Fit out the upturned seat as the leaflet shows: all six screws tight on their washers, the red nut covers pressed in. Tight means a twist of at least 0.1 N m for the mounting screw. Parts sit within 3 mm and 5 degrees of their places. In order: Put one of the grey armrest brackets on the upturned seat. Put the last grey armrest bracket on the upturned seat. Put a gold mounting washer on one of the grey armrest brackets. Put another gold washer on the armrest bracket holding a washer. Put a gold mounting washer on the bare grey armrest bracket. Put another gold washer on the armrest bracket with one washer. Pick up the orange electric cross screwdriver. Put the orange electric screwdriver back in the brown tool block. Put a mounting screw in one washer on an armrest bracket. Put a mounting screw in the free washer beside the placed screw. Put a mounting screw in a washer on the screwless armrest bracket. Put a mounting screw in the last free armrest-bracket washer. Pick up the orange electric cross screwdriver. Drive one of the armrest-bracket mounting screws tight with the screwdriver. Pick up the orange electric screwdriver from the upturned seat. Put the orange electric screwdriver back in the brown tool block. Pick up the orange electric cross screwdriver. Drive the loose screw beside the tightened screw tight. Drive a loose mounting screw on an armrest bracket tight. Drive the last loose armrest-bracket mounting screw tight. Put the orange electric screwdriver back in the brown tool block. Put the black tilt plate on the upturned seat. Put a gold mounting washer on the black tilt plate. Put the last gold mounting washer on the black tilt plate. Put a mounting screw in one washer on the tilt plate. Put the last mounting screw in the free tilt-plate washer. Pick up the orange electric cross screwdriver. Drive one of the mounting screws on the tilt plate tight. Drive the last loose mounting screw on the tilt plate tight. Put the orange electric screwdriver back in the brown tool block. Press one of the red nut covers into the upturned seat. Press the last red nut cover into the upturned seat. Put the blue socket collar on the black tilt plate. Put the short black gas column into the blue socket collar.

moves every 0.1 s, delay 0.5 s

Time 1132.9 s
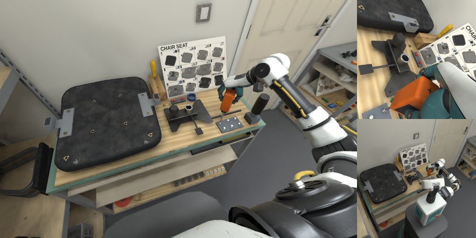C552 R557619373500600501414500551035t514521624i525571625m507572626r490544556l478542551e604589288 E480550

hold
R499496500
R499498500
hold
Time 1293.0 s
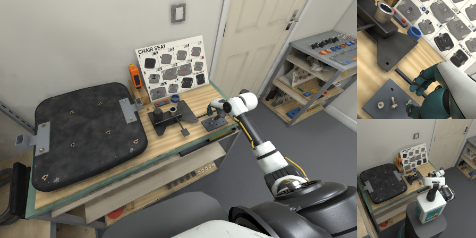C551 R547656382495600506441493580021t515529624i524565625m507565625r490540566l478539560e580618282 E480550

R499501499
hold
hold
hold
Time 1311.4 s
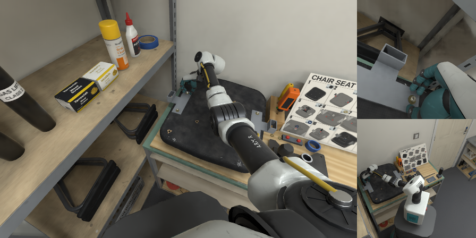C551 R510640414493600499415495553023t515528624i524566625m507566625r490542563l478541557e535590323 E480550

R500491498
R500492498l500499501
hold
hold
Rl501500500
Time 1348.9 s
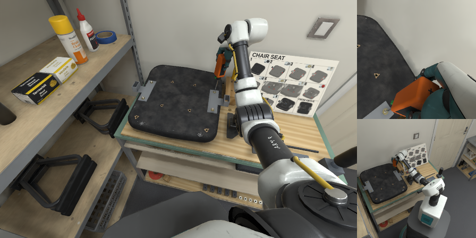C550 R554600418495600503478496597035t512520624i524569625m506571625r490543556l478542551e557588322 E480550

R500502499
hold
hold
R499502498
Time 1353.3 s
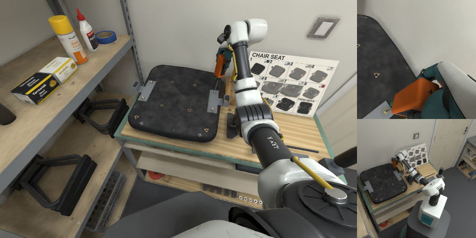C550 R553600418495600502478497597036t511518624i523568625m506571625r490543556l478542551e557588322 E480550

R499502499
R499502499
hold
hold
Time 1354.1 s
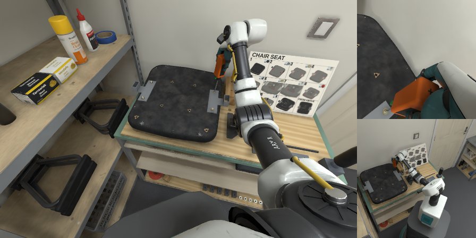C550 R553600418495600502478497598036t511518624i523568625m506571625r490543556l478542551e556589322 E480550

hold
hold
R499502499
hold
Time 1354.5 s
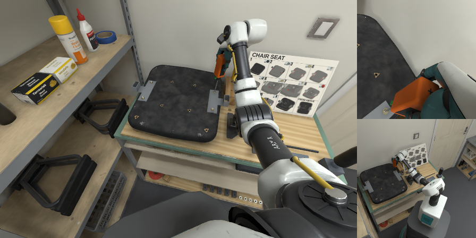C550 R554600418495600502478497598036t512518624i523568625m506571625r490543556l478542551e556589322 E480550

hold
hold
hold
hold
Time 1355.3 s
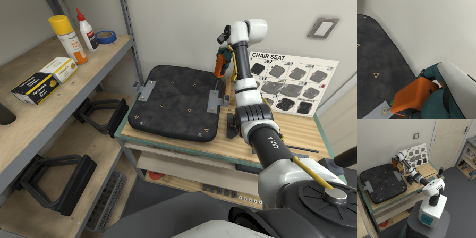C550 R554600418495600502478497598036t512518624i523568625m506571625r490543556l478542551e557588322 E480550

hold
hold
R499501498
hold
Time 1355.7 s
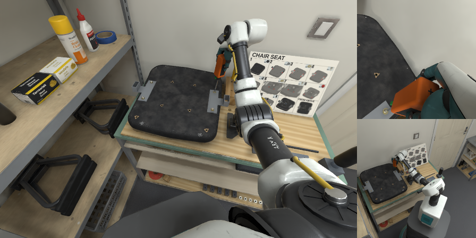C550 R554600418495600502478497598036t511518624i523568625m506571625r490543556l478542551e557588322 E480550

hold
hold
hold
hold
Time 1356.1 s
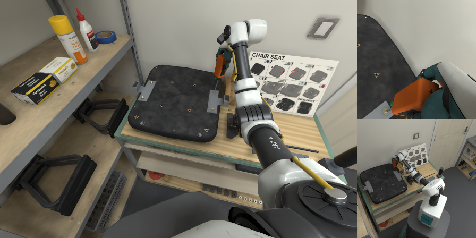C550 R553600418495600503478496597036t511518624i523567625m506571625r490543556l478542551e557589322 E480550

hold
hold
hold
hold
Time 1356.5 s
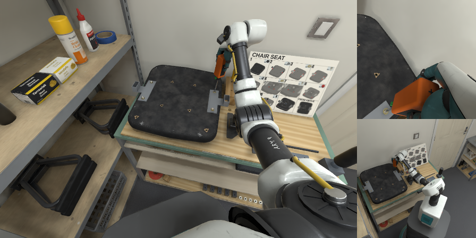C550 R553601418495600502478497597036t508518623i523567625m507571625r490543556l478542551e556589322 E480550

R500502499
hold
hold
hold
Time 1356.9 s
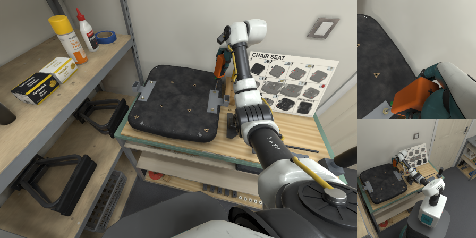C550 R553601418495600503478497598036t510518624i523567625m506571625r490543556l478542551e556589322 E480550

R500501498
hold
hold
hold
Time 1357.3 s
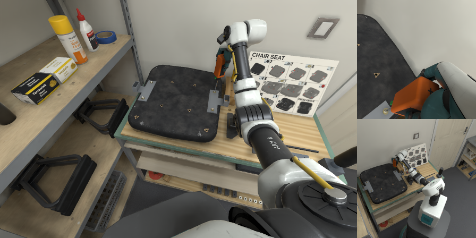C550 R553601418495600503478497598036t511518624i523568625m506571625r490543556l478542551e556589322 E480550

hold
hold
hold
hold
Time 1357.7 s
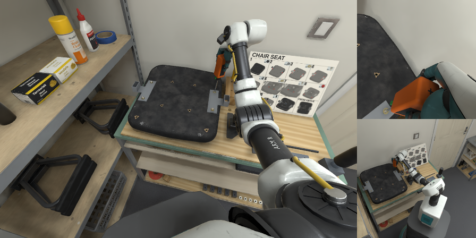C550 R554601418495600502478497598036t512518624i523568625m506571625r490543556l478542551e557589322 E480550

R499501498
hold
hold
hold
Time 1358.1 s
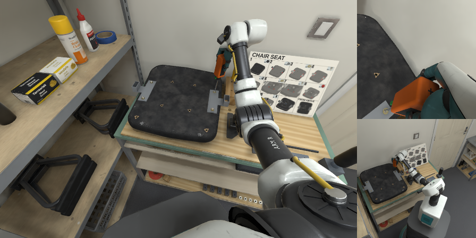C550 R554601418495600502478497598036t512518624i523568625m506571625r490543556l478542551e557589322 E480550

hold
hold
R499501499
hold
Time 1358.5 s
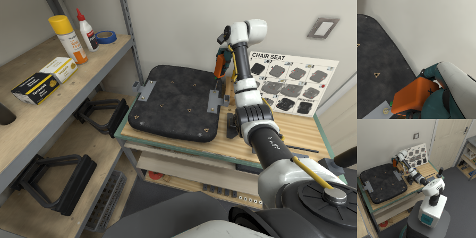C550 R554601418495600502478497598036t511518624i524567625m506571625r490543556l478542551e557589322 E480550

hold
hold
hold
hold
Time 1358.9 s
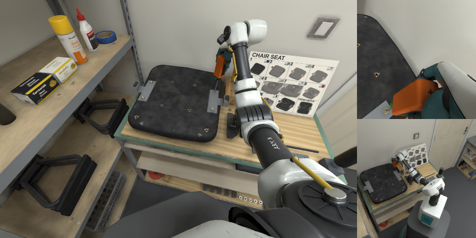C550 R553601418495600502478497597035t509519623i524567625m506571625r490543556l478542551e557589322 E480550

hold
hold
hold
hold
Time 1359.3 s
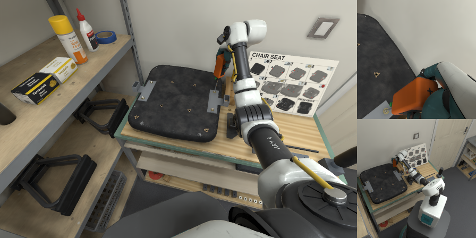C550 R553601418495600502478497598035t508519623i524568625m506571625r490543556l478542551e556589322 E480550

R499501498
R500501499
hold
hold
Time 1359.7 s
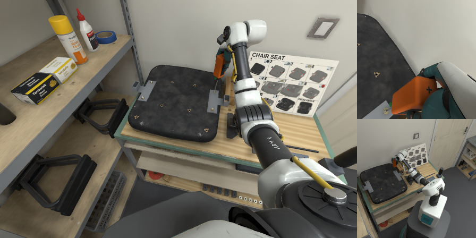C550 R553601418495600502478497598034t509520623i525569625m505570625r490543556l478542551e556589322 E480550

hold
hold
R500501498
hold
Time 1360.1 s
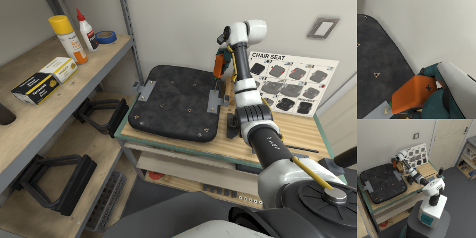C550 R553601418495600503478497598031t510522623i526571625m505567624r490543556l478542551e556589322 E480550

hold
hold
hold
hold
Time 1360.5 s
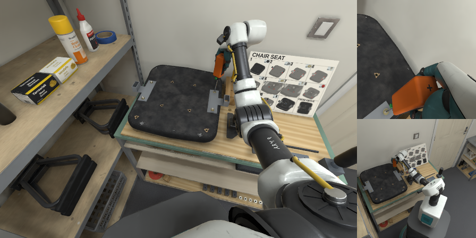C550 R553601418495600503478496597030t508524623i526572625m505566624r490543556l478542551e556589322 E480550

hold
hold
R499501498
hold
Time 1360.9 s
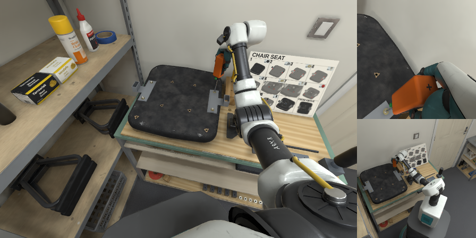C550 R553601418495600503478496597029t505525622i527572625m505566624r490543556l478542551e556589322 E480550

hold
hold
hold
R500501498
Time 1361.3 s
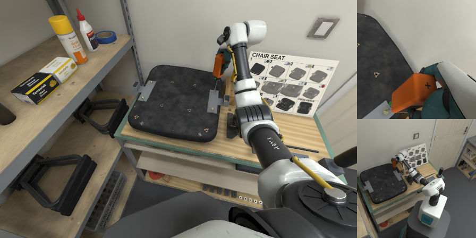C550 R553601418495600503478497598029t510524623i526573626m505565624r490543556l478542551e556589322 E480550

hold
R500502498
hold
hold
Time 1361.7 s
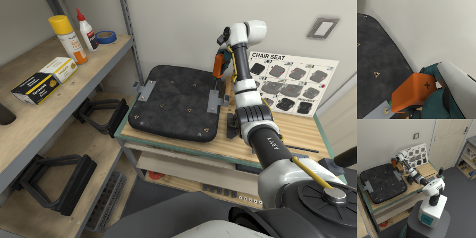C550 R553601418495600503478496598029t511524623i526573626m505564623r490543556l478542551e557589322 E480550

hold
hold
R499501498
hold
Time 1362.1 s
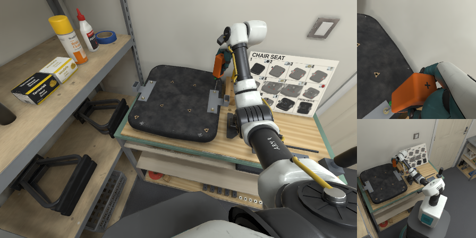C550 R554601418495600503478496598029t511525623i526574626m505564623r490543556l478542551e557589322 E480550

hold
hold
hold
hold
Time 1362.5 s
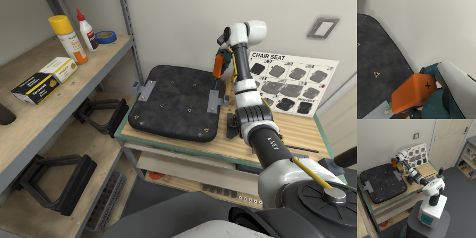C550 R554601418495600503478496598028t510525623i526574626m505563623r490543556l478542551e557589322 E480550

R500502499
hold
hold
hold
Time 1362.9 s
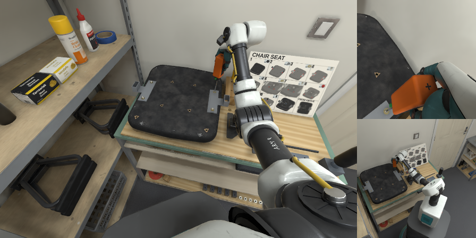C550 R553601418495600503478496597028t508526622i526573626m505563623r490543556l478542551e557589322 E480550

R499501499
R499500499
Ri496479495m501494498
R500501498
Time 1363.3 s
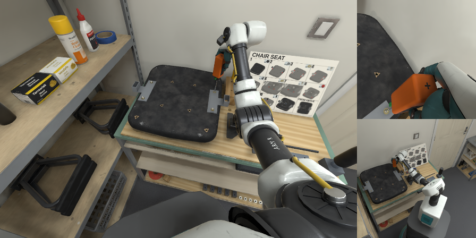C550 R553602418495600503478496597027t507526622i527574626m505563623r490543556l478542551e557589322 E480550

hold
hold
hold
hold
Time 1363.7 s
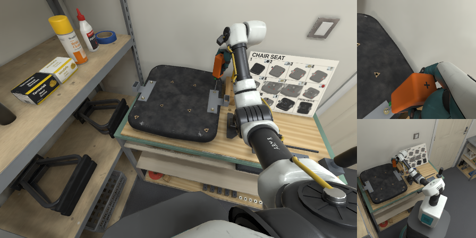C550 R553602418495600502478497598027t508525622i526574626m505562622r490543556l478542551e556589322 E480550

hold
hold
R500501499
hold
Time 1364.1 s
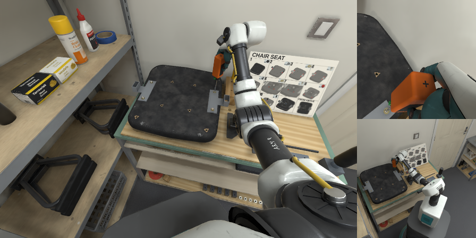C550 R553602418495600503478497598028t511525623i526574626m506562623r490543556l478542551e557589322 E480550

hold
R500501498
hold
hold
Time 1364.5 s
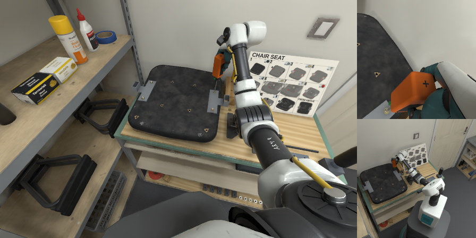C550 R553602418495600502478497598027t511526623i526575626m506562623r490543556l478542551e557589322 E480550

hold
hold
hold
hold
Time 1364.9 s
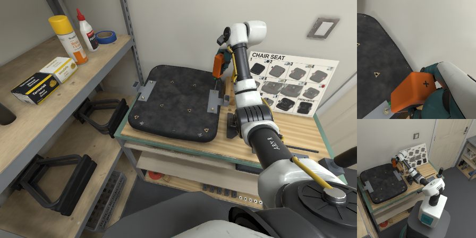C550 R554602418495600503478496598027t510526623i526575626m506561623r490543556l478542551e557589322 E480550

R499502499
hold
hold
R500500498
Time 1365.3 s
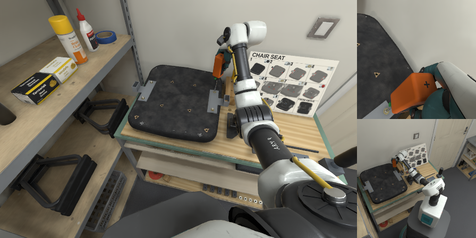C550 R554602418495600503478496597026t509526622i527575626m506561623r490543556l478542551e557589322 E480550

hold
hold
hold
R500501498
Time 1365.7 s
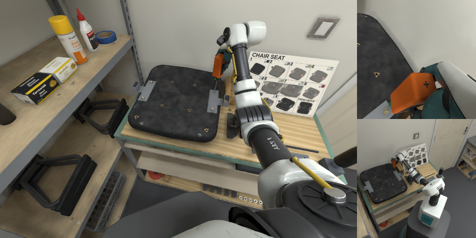C550 R553602418495600503478496597026t507527622i527575626m506562622r490543556l478542551e557589322 E480550

R500501498
hold
hold
hold
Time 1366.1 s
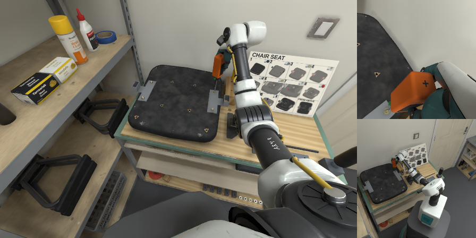C550 R553602418495600502478497598026t509526622i526575626m506561622r490543556l478542551e557589322 E480550

hold
hold
hold
hold
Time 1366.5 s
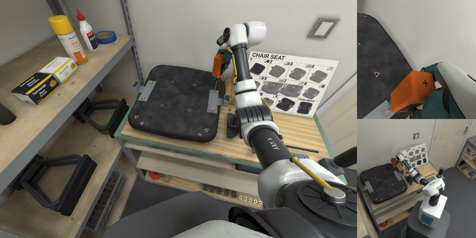C550 R553602418495600503478496598026t510527622i526575626m506560622r490543556l478542551e557589322 E480550

hold
hold
hold
hold
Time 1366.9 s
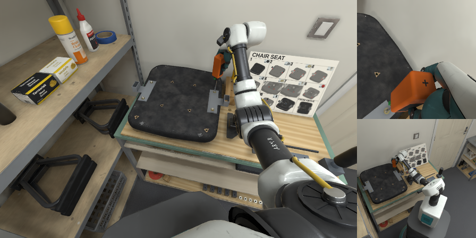C550 R553602418495600502478497598026t510527622i526576626m506560622r490543556l478542551e557589322 E480550

hold
hold
R499499499t506518494i498482495m499493499
R499498498m499492498
